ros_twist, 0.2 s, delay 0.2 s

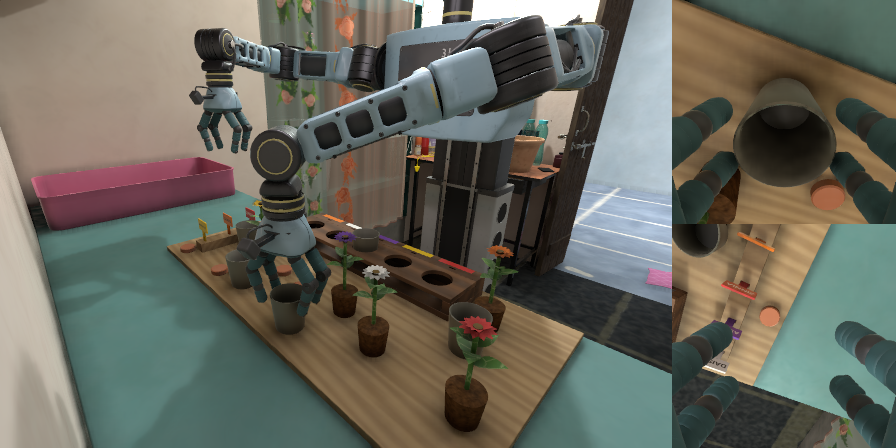R 432 -370 241, 0 0 -100, 41 -91 0, 57, tips 19 -37 131, 19 37 131, -19 37 131, -19 -37 131. L 562 57 71, 0 0 -100, 33 -94 0, 58, tips 19 37 131, 19 -37 131, -19 -37 131, -19 37 131. Base. Camera 823 445 368, -64 -68 -36, -73 68 0

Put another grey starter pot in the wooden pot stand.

right_twist: {linear: {x: 0.000, y: 0.000, z: 0.000}, angular: {x: 0.00, y: 0.00, z: 0.00}}
right_gripper: {position: 0.057}
right_thumb: {thumb_x: 0.000, thumb_y: 0.000, thumb_z: 0.000}
right_index: {index_x: 0.000, index_y: 0.000, index_z: 0.000}
right_middle: {middle_x: 0.000, middle_y: 0.000, middle_z: 0.000}
right_ring: {ring_x: 0.000, ring_y: 0.000, ring_z: 0.000}
left_twist: {linear: {x: 0.000, y: 0.000, z: 0.000}, angular: {x: 0.00, y: 0.00, z: 0.00}}
left_gripper: {position: 0.026}
left_thumb: {thumb_x: 0.000, thumb_y: -0.004, thumb_z: -0.004}
left_index: {index_x: 0.000, index_y: 0.019, index_z: -0.009}
left_middle: {middle_x: 0.000, middle_y: 0.022, middle_z: -0.009}
left_ring: {ring_x: 0.000, ring_y: -0.018, ring_z: -0.009}
cmd_vel: {linear: {x: 0.000, y: 0.000}, angular: {z: 0.00}}
